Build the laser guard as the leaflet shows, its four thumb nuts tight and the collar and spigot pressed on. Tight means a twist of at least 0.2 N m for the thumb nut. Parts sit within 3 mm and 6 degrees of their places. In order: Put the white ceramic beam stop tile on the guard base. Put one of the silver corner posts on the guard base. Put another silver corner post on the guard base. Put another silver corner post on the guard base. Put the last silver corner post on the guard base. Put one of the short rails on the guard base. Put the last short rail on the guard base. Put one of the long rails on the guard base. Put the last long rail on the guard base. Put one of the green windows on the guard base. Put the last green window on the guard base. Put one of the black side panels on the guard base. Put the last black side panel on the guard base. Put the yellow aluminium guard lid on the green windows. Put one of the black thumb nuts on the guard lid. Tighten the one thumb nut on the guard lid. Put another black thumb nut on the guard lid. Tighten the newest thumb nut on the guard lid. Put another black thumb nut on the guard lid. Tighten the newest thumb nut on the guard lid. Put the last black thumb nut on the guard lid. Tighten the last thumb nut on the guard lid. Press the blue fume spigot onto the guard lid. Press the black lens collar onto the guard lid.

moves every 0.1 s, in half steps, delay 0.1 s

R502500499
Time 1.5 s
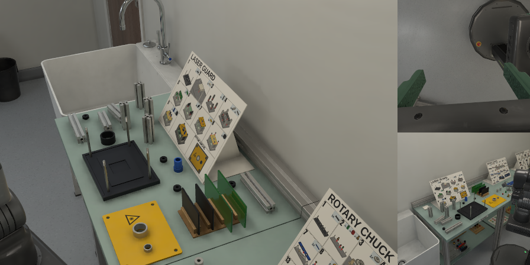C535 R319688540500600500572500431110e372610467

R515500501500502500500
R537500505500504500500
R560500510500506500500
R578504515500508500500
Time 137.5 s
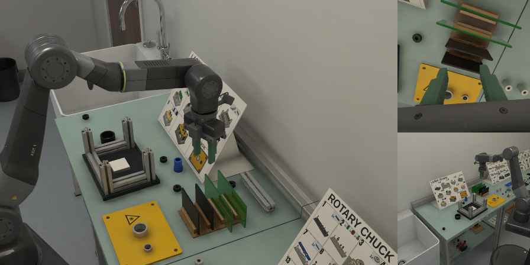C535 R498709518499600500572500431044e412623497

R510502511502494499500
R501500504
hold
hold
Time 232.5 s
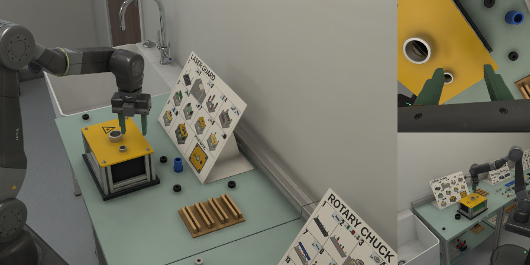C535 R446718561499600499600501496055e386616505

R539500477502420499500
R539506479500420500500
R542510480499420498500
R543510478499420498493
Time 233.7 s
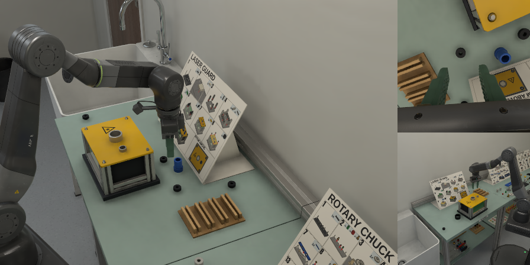C535 R474726547499600499483500599042e402622507

R517570486500476500500
R510566493500486500500
R503552495500492500500
R499536496499496498500
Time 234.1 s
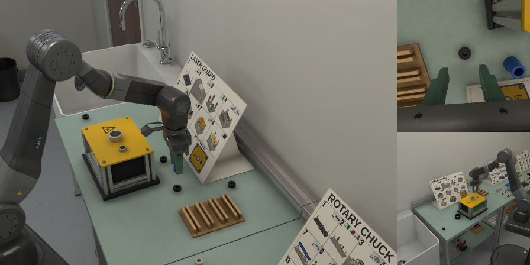C535 R477741545500600500466500594042e410627511

R499518498501498497500
hold
R499498498500500500500
R497498499
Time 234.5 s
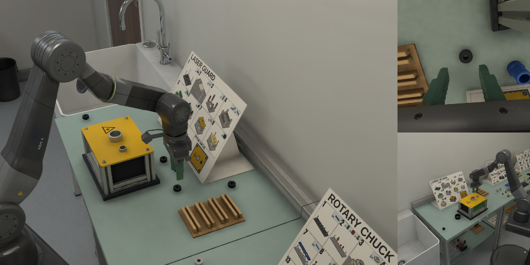C535 R478745545500600500465500594042e412628513

R497500499
R497512499
R497524499
R496540501
R496550501
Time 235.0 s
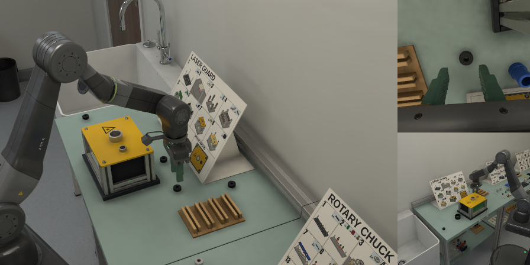C535 R477748544500600500465500594042e413629514

R496550501
R498544501
R497534499
R497522499
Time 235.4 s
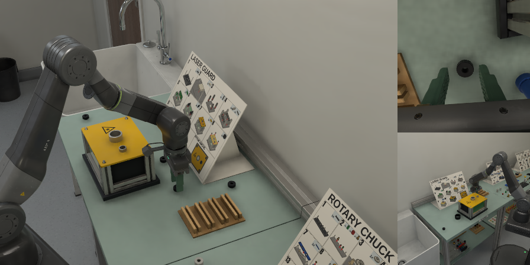C535 R477758545500600500465500594042e418634518

R497510499
hold
R497498499
hold
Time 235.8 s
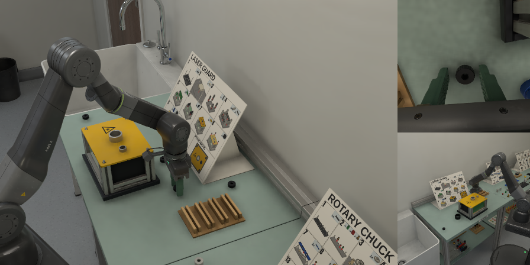C535 R477761545500600500465500594042e419635519

hold
hold
R498498501
hold
hold
hold
R498500501
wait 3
R497498499500500500460
R497498499500500500460
R500498500500500500460
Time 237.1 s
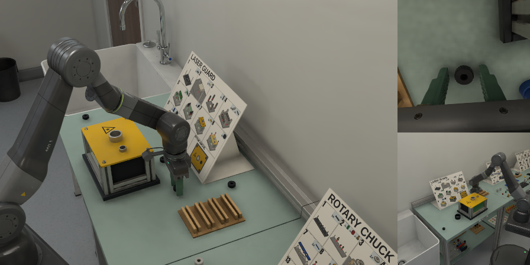C535 R477761545500600500465500594042e419635519

hold
R497500499500500500469
hold
hold
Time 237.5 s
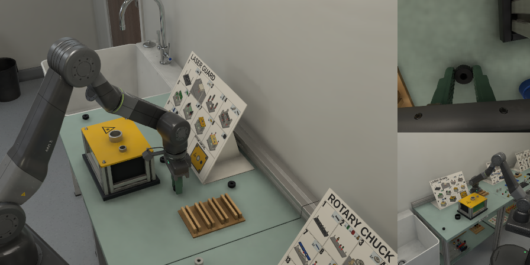C535 R477761545500600500465500594025e419635519

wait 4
R497478499
R497456499
R497434499
R496422501
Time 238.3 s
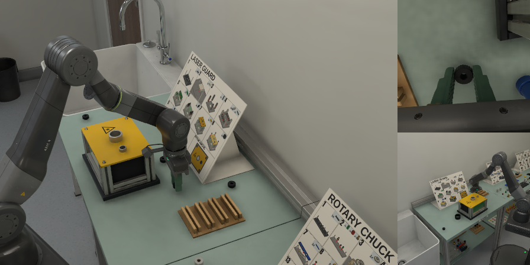C535 R477758545500600500465500594025e417633517

R498414501
R499414498
R499416498
R500418500
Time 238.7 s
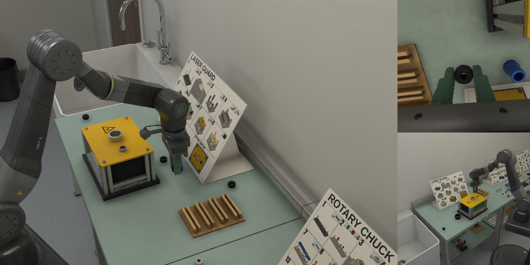C535 R476742545500600500465500594025e409626511

R494418502
R484422503500498500500
R464442514500490500500
R443466527500480500500
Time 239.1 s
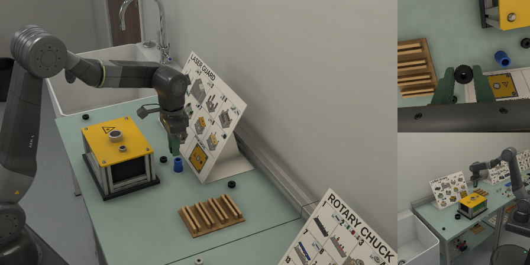C535 R475722546500600500465500593025e403621506

R429486533500474500500
R426496532500474500500
R433506528501476502500
R447514523501480502500
